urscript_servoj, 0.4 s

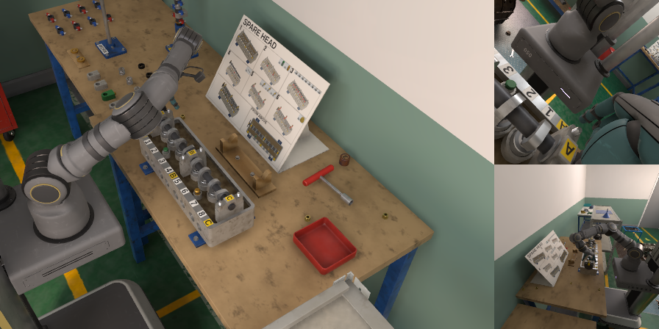R joints 25 57 76 75 -27 111 -130, 409 129 155, 0 1 -100, -100 0 0, 61, tips 12 -11 103, 12 89 104, 5 36 63. Torso joints 486. Base. Camera -20 -934 1101, 39 58 -72, 84 -55 2
servoj([0.4311, 0.9916, 1.3224, 1.3176, -0.4652, 1.9454, -2.2679])
rq_move(64)
set_thumb([0.012, -0.011, 0.103])
set_index([0.012, 0.089, 0.104])
set_middle([0.005, 0.036, 0.063])
set_torso([0.486])
set_base([0.000, 0.000, 0.0000])

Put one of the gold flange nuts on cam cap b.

servoj([0.4256, 0.9688, 1.3360, 1.2868, -0.4445, 1.9847, -2.2615])
set_thumb([0.013, -0.010, 0.104])
set_base([0.000, 0.000, -0.0001])
